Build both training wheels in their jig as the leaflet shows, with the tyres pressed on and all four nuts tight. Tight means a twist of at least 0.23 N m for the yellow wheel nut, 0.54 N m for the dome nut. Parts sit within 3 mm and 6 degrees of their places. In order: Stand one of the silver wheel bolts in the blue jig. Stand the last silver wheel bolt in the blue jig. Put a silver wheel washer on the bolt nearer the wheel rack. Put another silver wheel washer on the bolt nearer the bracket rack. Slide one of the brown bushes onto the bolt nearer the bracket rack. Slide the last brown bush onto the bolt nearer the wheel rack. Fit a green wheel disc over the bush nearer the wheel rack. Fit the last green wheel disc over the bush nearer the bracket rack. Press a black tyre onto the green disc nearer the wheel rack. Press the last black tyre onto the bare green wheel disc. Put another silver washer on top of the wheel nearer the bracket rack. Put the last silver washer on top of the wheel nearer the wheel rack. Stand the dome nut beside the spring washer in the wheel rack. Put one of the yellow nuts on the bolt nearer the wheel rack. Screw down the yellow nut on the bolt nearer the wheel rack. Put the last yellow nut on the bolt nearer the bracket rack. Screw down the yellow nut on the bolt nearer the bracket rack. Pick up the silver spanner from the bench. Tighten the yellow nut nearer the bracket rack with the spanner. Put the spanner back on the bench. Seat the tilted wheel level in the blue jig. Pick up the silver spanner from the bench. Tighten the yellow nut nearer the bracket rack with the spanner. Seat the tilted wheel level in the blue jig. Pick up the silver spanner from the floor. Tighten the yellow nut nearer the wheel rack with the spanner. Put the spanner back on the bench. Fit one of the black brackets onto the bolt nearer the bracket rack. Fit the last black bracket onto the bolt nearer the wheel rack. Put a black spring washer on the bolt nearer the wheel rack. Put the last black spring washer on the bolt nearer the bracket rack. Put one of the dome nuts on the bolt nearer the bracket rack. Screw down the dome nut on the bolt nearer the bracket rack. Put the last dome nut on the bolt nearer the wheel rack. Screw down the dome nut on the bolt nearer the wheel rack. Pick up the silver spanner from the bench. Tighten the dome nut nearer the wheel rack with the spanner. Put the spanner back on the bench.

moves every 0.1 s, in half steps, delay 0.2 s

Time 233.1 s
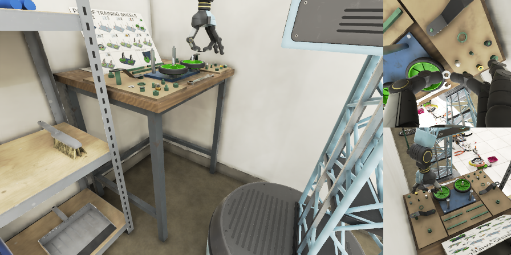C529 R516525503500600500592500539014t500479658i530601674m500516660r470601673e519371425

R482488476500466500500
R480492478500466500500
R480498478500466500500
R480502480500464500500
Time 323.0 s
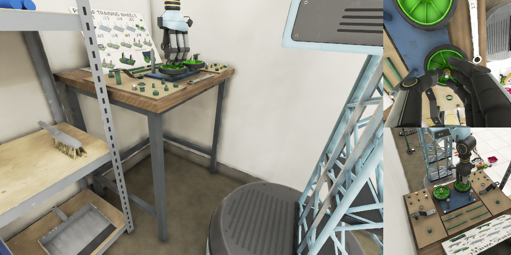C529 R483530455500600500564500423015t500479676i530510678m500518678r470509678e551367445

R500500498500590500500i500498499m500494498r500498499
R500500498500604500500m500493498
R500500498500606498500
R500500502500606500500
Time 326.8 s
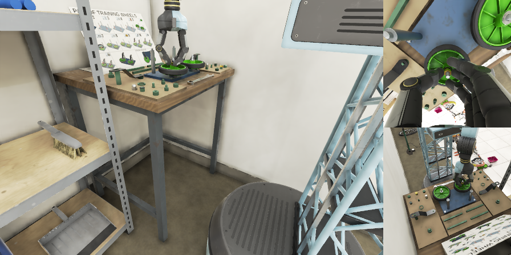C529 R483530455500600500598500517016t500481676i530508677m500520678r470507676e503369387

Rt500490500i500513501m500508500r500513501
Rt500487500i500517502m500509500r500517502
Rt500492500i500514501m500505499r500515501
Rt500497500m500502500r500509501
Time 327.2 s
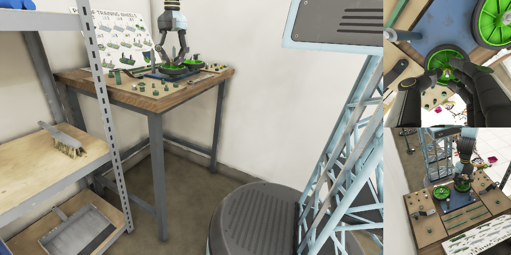C529 R483530455500600500598500517030t500473676i530519677m500526678r470518677e503369387

Rt500501500m500499500
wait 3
R500498502
R502498502500482500500
R502500500498442500500
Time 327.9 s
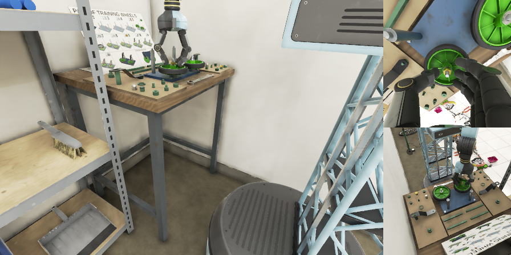C529 R483530455500600500598500517034t500470676i530526678m500527678r470526678e503369387

R502500500498408500500
R500498502500392500500
R500498500500390500500
R500500498500390500500
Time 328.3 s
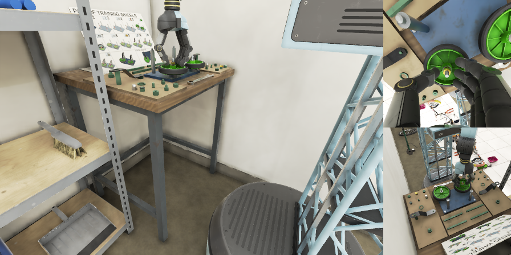C529 R483530455501600500581500558033t500470676i530527678m500527678r470527678e508366394

R500500500500388502500
R500500500498386502500
R500498500498386500500
R500498500500388500500
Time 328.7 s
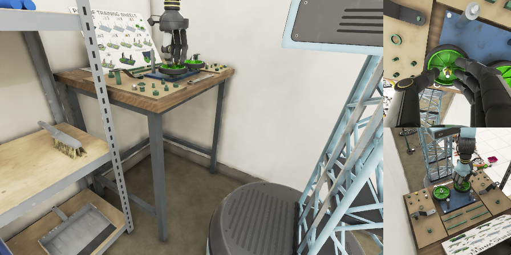C529 R483530455500600500515500599033t500471676i530527678m500527678r470527678e516363403

R500500500500388500500
R502500500500388500500
R500500502500386500500
R500500500498386500500
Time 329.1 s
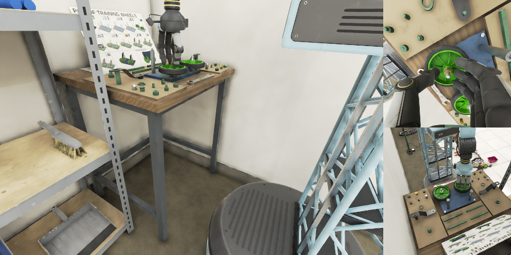C529 R483530455500600501439500579033t500471676i530527678m500527678r470527678e523361412

R502500500498388500500
R502500500498388500500
R500500500500388502500
R498500500500388502500
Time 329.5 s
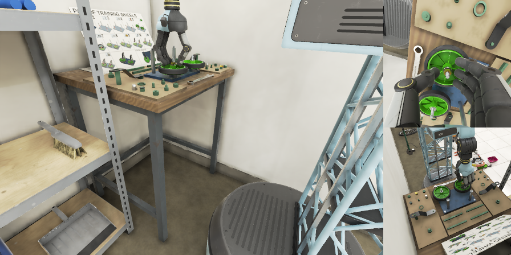C529 R483530455500600500401500511033t500471676i530527678m500527678r470527678e530361420

R500500500500388500500
R500500500500386500500
R500500500500386500500
R502500500500388500500
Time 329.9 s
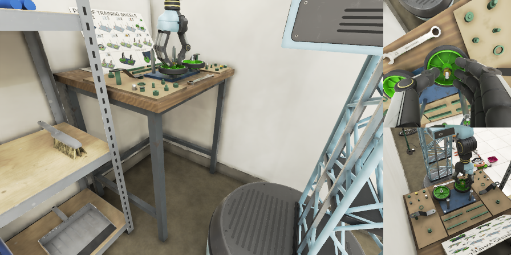C529 R483530455500600500423500436033t500471676i530527678m500527678r470527678e537362429

R500500500498388500500
R500500500498388500500e534514542
R500500502500388500500
R500500498500388500500
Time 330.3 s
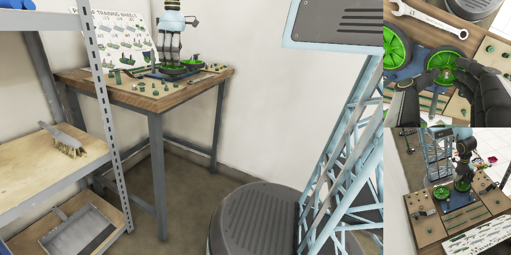C529 R483530455500600500493500400033t500471676i530527678m500527678r470527678e544365438

R500500498500400500500
R500500500500440502500
R500500500500478502500
hold
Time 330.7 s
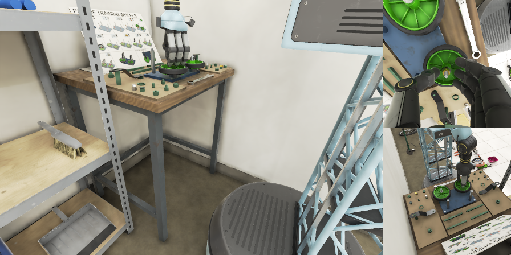C529 R483530455500600500562500421033t500471676i530527678m500527678r470527678e550367445

R500500500t500502500i500499500m500498500r500498500
Rt500505500i500496500m500495500r500495500
Rm500495500
Rt500505500i500496500m500495500r500495500
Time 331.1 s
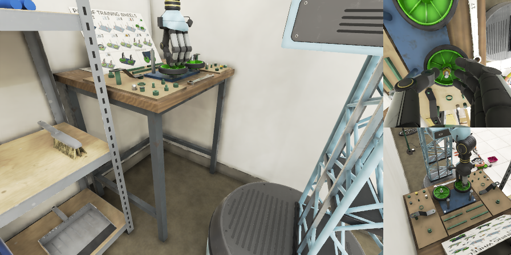C529 R483530455500600500564500423032t500471676i530526678m500527678r470526678e551367445

Rt500505500i500496500m500495500r500495500
Rt500505500i500496500m500495500r500495500
Rt500505500i500496500m500495500r500495500
Rt500505500i500496500m500495500r500495500
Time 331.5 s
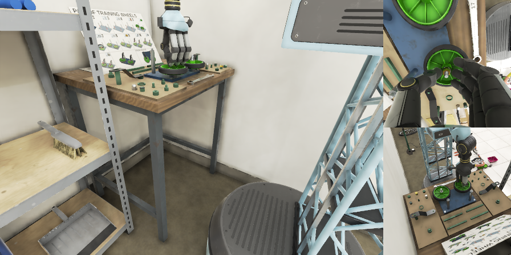C529 R483530455500600500564500423020t500477676i530521678m500520678r470520678e551367445

Rt500502500i500496500m500495500r500495500
Rt500499500i500496501m500499500r500495500
Ri500496500r500495500
Ri500495500m500500499r500495500
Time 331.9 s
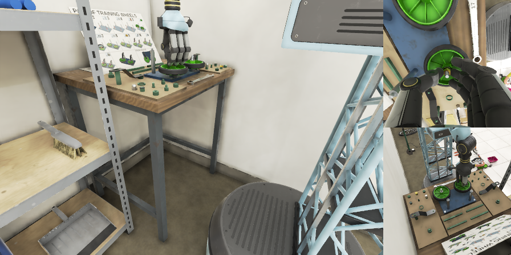C529 R483530455500600500564500423014t500480676i530517678m500517679r470514678e551367445

Ri500494500r500495500
Rr500496500
Ri500495500
Rt500503499i500500499m500498499r500499499
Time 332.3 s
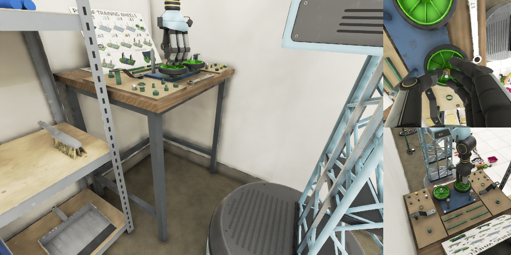C529 R483530455500600500564500423016t500478676i530511678m500517678r470509678e551367445

R500502500500510500500t500506498i500499499m500497499r500498499
R500502500500546500500t500508497i500499498m500495498r500497498
R500500500500582500500i500498499
R500500498500602500500
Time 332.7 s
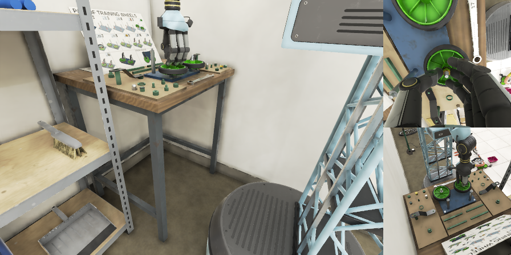C529 R483530455500600500560500420014t500480676i530509677m500517678r470506678e549367444

R500500498500606500500m500494498
R500500500500606500500
R500498500500604498500
R500498500500604500500
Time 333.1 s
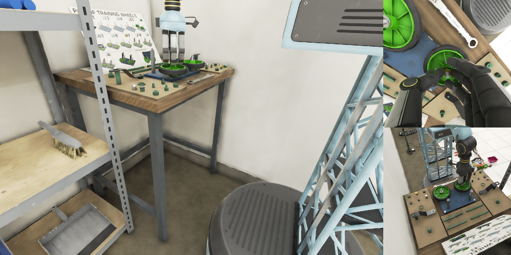C529 R483530455499600500493500400013t500481675i530507677m500517678r470504676e542364435

R500500500500606500500
R502500500500606500500
R500500500500606500500
R500498500500604500500
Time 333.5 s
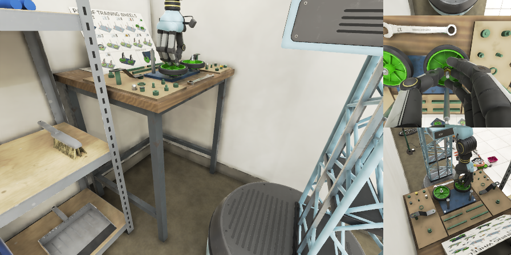C529 R483530455500600500427500432013t500481675i530507677m500518678r470504676e536362427

R500498500500604500500
R500500500500604498500
R500500500500606498500
R500500500500606500500
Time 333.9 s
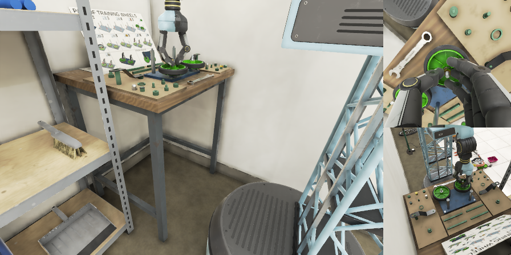C529 R483530455499600500400499499013t500481675i530507676m500518678r470504676e529361420

R500500498500606500500
R500500498500604500500
R500500498500604500500
R500500500500604500500
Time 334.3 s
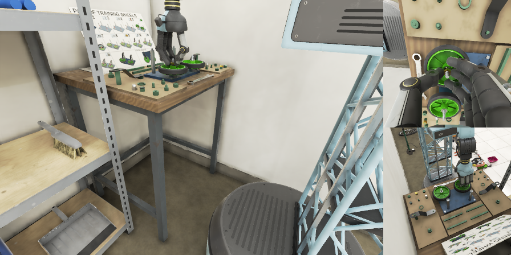C529 R483530455500600500426500568013t500481675i530507676m500518678r470504676e523361412

R500498500500606500500
R500498500500606498500
R502500500500604498500
R500500500500604500500t500504499m500492498
